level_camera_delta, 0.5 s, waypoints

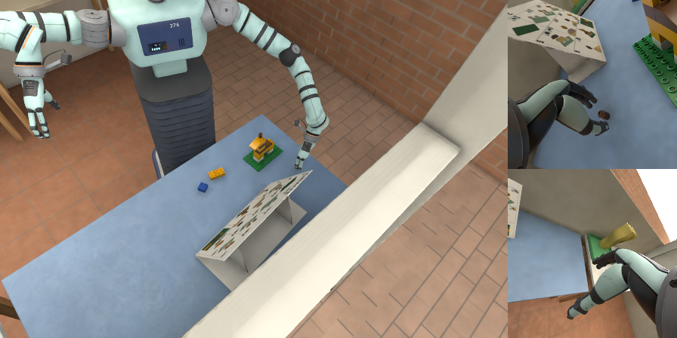R -498 671 578, 0 100 0, 2 0 -100, 81, tips 13 -10 103, 18 89 104, 3 89 105. L 258 1117 781, 0 100 0, 35 0 94, 39, tips 13 -14 105, 18 -65 105, 3 -65 106. Camera 1156, 5 83 55, 100 -6 0

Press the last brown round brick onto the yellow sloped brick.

R500500500t500500500 L498515499500500500490t500493500i500506500m500505500
